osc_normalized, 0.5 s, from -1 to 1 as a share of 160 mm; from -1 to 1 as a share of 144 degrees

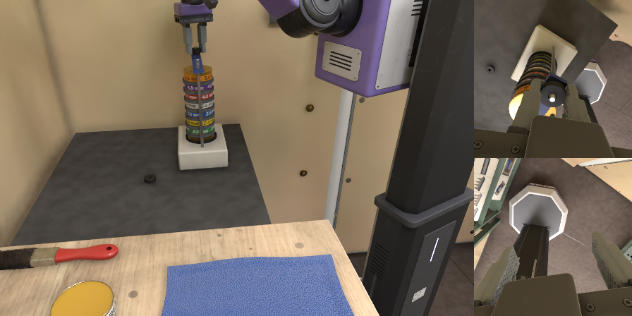R 291 -80 1126, 0 0 -100, 34 -94 0, 94. L 475 311 1089, 0 0 -100, -2 -100 0, 30. Base. Camera -528 729 1339, 76 -42 -49, -48 -88 -1

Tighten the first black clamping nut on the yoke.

[0.000, 0.000, 0.000, 0.000, 0.000, 0.000, -1.00, 0.005, 0.002, 0.000, 0.001, 0.000, -0.426, 0.58, 0.000, 0.000, 0.000]
